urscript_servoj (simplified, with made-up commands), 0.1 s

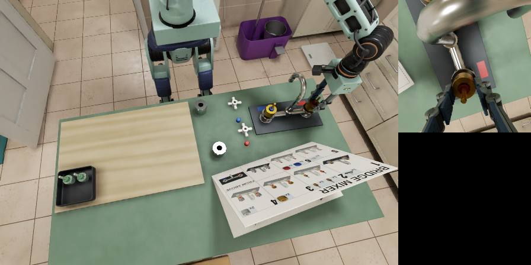R joints -55 56 -20 63 19 63 131, 488 450 969, 1 1 -100, -99 10 -1, 38. Torso joints 431. Base. Camera 804 -71 1639, -39 8 -92, 20 98 1
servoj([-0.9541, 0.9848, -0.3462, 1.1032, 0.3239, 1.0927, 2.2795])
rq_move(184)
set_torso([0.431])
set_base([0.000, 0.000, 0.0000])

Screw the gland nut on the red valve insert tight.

servoj([-0.9501, 0.9851, -0.3395, 1.1008, 0.3177, 1.0945, 2.2530])
rq_move(204)
set_base([0.000, 0.000, 0.0001])
